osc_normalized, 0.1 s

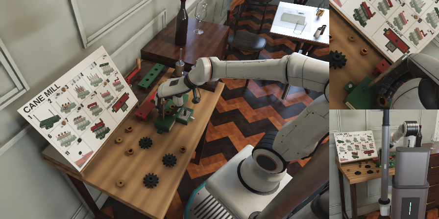R 485 139 63, 4 -1 -100, 82 57 3, 17, tips 22 48 175, 33 87 177, 9 87 177, -14 61 79, -31 59 72. Camera -29 578 792, 53 -43 -73, -63 -78 0

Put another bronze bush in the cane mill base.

[0.000, 0.000, 0.000, 0.000, 0.000, 0.000, 0.96, 0.000, 0.000, 0.000, 0.000, 0.000, 0.000, 0.000, 0.000, 0.000, 0.000, 0.000, 0.000, 0.000, 0.000, 0.000]
